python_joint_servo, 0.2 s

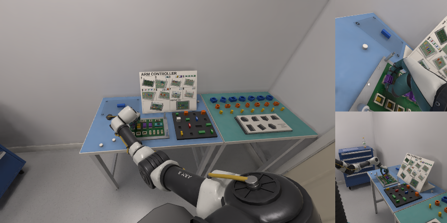R joints 44 -6 49 -28 -60 39, 669 -217 37, 0 -1 -100, 88 -48 0, 21, tips 15 27 124, 23 63 125, 6 64 125, -11 42 56, -22 42 51. Torso joints 321. Base. Head -36 40. Camera 89 -52 687, 58 -45 -68, -59 -81 3
arm.servo_j([0.767, -0.111, 0.854, -0.482, -1.043, 0.682])
arm.gripper.move(0.021)
arm.move_thumb(0.015, 0.027, 0.124)
arm.move_index(0.023, 0.063, 0.125)
arm.move_middle(0.006, 0.064, 0.125)
arm.move_ring(-0.011, 0.042, 0.056)
arm.move_little(-0.022, 0.042, 0.051)
torso.move(0.321)
base.move(0.000, 0.000, 0.000)
head.move(-0.627, 0.697)

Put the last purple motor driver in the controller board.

arm.servo_j([0.767, -0.110, 0.856, -0.482, -1.046, 0.682])
arm.gripper.move(0.019)
arm.move_thumb(0.015, 0.026, 0.124)
arm.move_index(0.023, 0.064, 0.125)
arm.move_ring(-0.011, 0.043, 0.056)
arm.move_little(-0.021, 0.041, 0.052)
